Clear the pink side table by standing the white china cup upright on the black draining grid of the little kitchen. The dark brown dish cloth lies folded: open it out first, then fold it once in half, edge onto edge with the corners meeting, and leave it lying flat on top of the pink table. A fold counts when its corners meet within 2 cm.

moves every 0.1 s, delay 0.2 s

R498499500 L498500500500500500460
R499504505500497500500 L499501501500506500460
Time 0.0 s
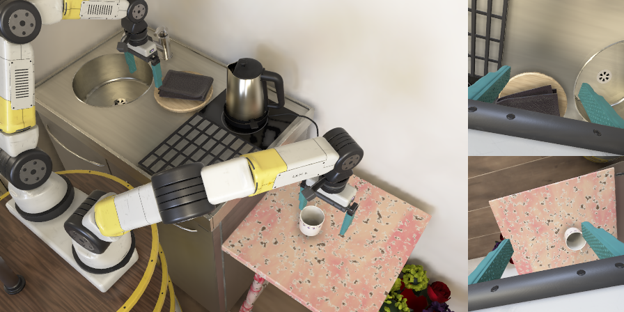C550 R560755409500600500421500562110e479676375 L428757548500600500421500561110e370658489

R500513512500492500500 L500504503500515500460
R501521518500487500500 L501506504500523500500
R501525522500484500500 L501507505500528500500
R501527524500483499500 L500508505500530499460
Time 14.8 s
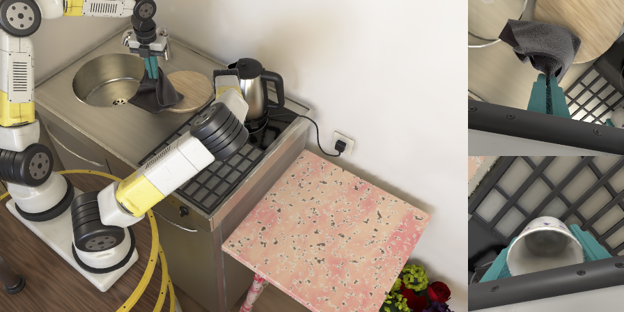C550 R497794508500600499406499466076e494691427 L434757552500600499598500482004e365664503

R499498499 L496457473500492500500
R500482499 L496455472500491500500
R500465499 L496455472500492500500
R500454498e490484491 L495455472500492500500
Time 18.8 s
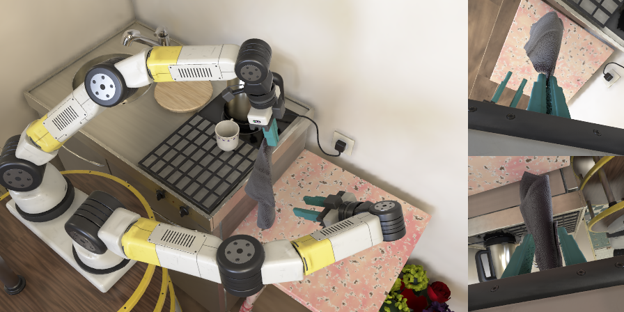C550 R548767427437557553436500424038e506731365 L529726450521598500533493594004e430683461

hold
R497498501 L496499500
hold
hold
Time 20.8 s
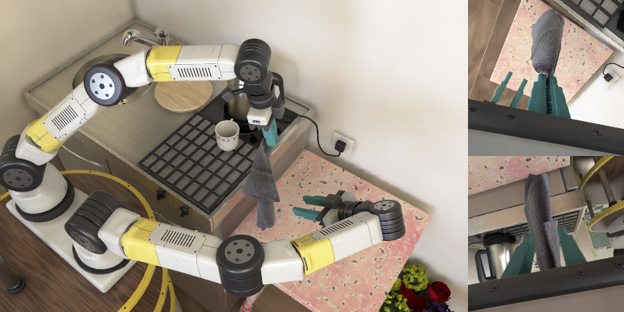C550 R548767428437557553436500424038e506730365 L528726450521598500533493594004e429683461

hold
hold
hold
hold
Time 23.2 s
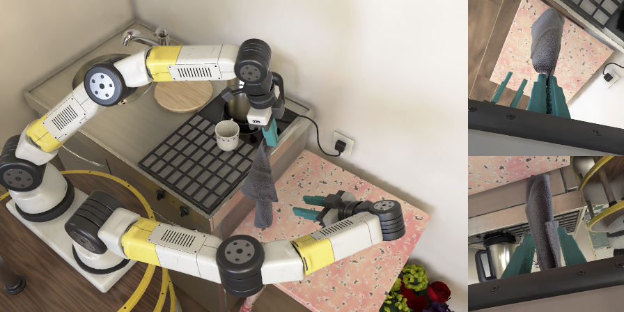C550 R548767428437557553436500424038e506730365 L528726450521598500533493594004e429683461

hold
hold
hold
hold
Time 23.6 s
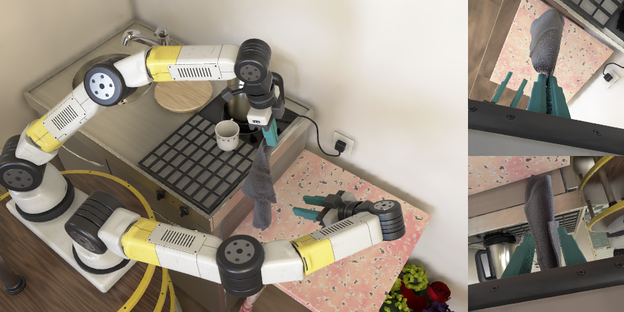C550 R548767428437557553436500424038e506730365 L528726450521598500533493594004e429683461

hold
hold
hold
hold
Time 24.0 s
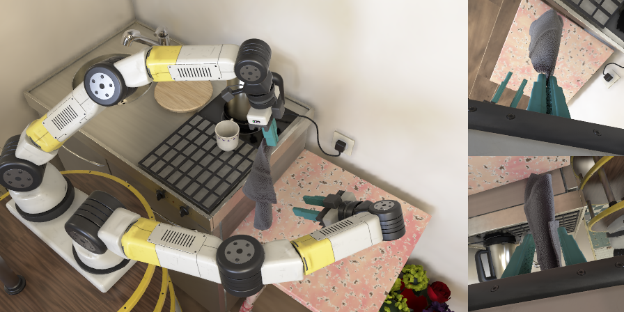C550 R548767428437557553436500424038e506730365 L528726450521598500533493594004e429683461

hold
hold
hold
hold
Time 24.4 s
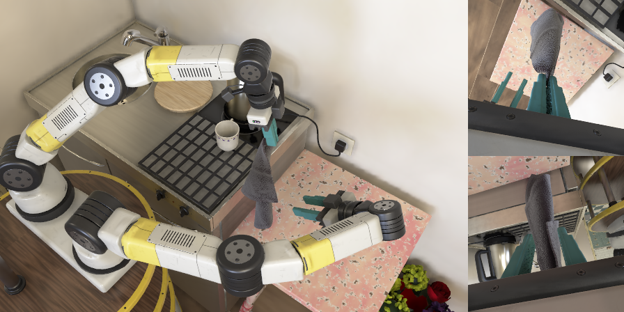C550 R548767428437557553436500424038e506730365 L528726450521598500533493594004e429683461

hold
hold
R490505508499494499500
R481512517498488498500
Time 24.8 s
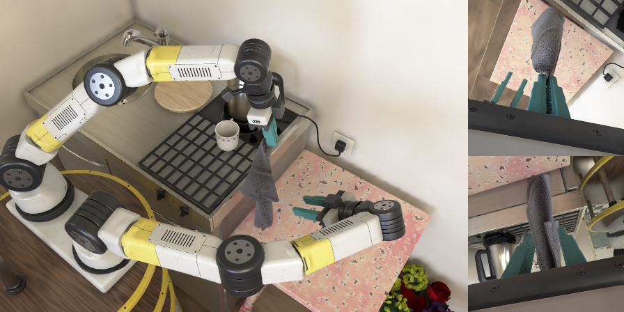C550 R548767428437557553436500424038e506730365 L528726450521598500533493594004e429683461

R477516521498486497500
R476517520499487498500 L497499500
R476516516499491499500e503509503
R478516512 L498499500
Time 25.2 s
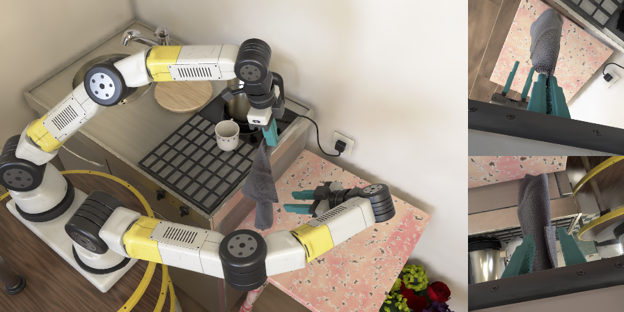C550 R540773435431560540450500414038e507731368 L528726450521598500533493594004e429683461

R480515509500499499500
R481513508
R488508505
hold
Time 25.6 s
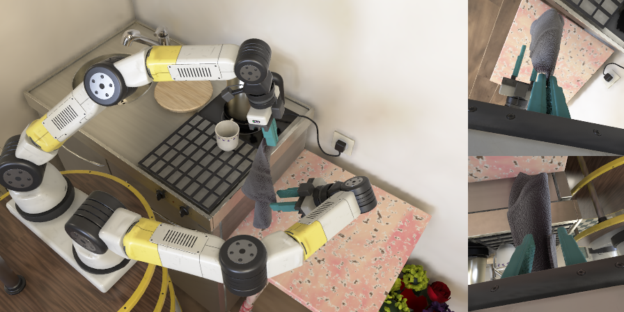C550 R531780440429561535455500411038e507733366 L528726450521598500533493594004e429683461

hold
R499499500500500500462
hold
hold
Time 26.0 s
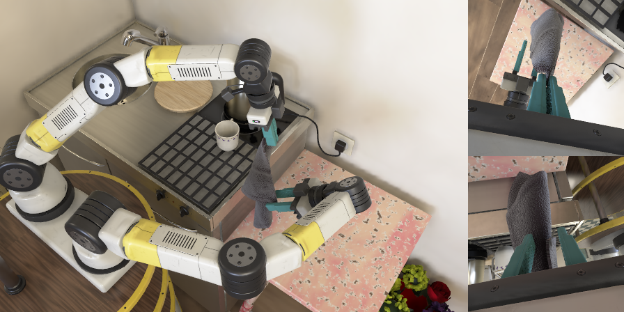C550 R530782441429561535455500411038e507734365 L528726450521598500533493594004e429683461

hold
hold
hold
hold
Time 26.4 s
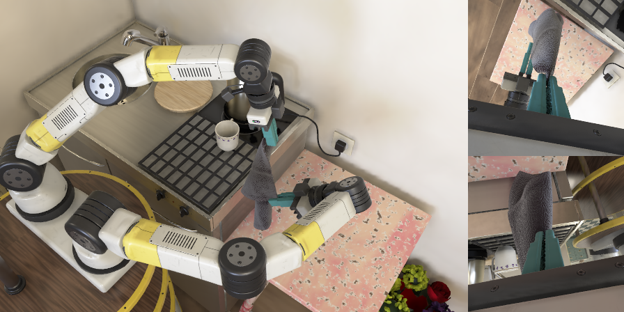C550 R530782441429561535455500411003e507734365 L528726450521598500533493594004e429683461

hold
hold
hold
hold
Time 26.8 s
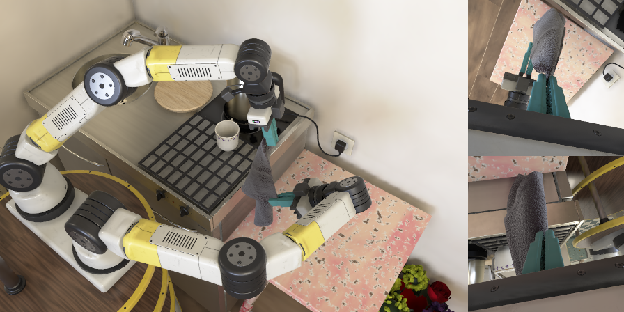C550 R530782441429561535455500411003e507734365 L528726450521598500533493594004e429683461

hold
hold
R508495497499501497500 L500499502498494499500
R518490494499502495500 L503500505497488498500
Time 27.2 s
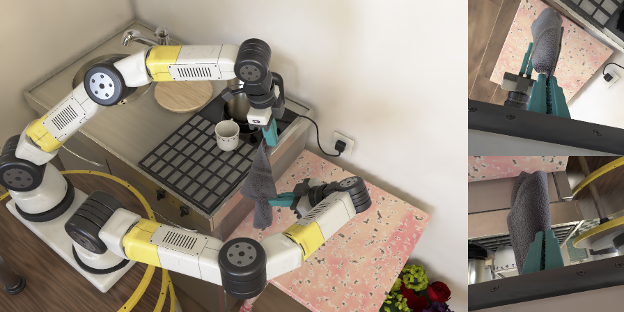C550 R530782441429561535455500411003e507734365 L528726450521598500533493594004e429683461

R524488492498502493500 L505500507496485497500
R526487491498502492500 L506500507496483497500
R527486491498502491500 L505499507496482497500
R528486491497502491500 L505499506495483497500
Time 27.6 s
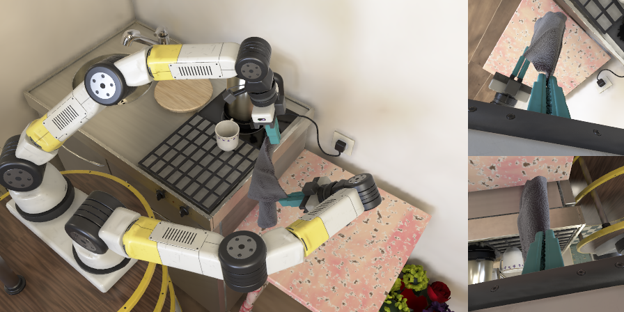C550 R539778439435567536453501412003e507731367 L531727452524597500515497599004e429683462

R528487491497502492500 L506499507495483496500
R528487492498502492500 L506500508496482496500
R527487492497502491500 L506500508496482497500
R527486492497502490500 L506500508495482497500
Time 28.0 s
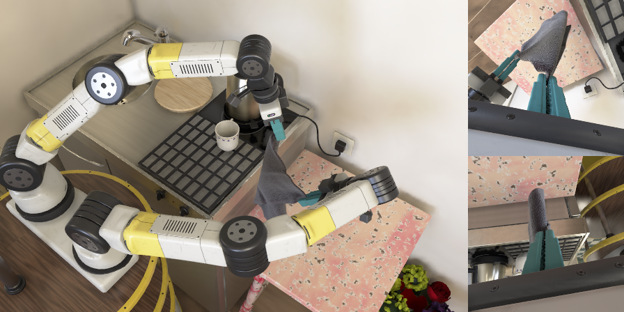C550 R552772434445576535450504413003e508725374 L534727456528596500488504599004e429683463

R527486495497502490500 L506501509495483496500
R526487498497503490500 L507502509495483496500
R525487501496503488500 L508502510494483496500
R524487503496503487500 L509504510494483495500
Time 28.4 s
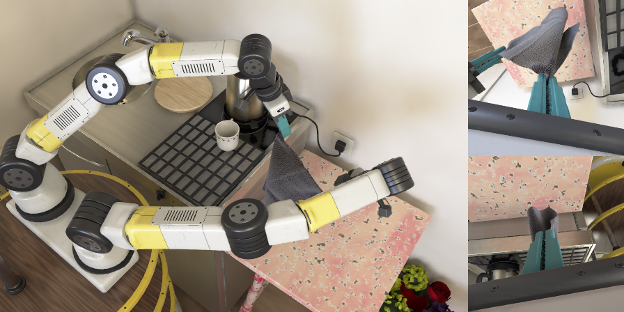C550 R565767432458585533448507415003e509721382 L538728460533594501462512592004e429683464

R522487505496503487500 L509504511494483495500
R522487506497503486500 L510504511493483495500e505508507
R522487506497503486500 L510504511493483495500
R521487506496504486500e498492507 L509505511494483495500
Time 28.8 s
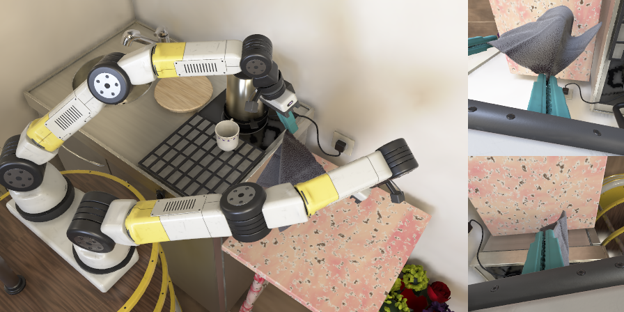C550 R576761433476593529446512417003e509716390 L543730464539592502441523577004e429684465

R521487507496504486500 L509505511494483495500
R522486507497503486500 L510504512494484495500
R522487507497503487500 L510505512493484495500
R521490508496504487500 L511507513493483494500
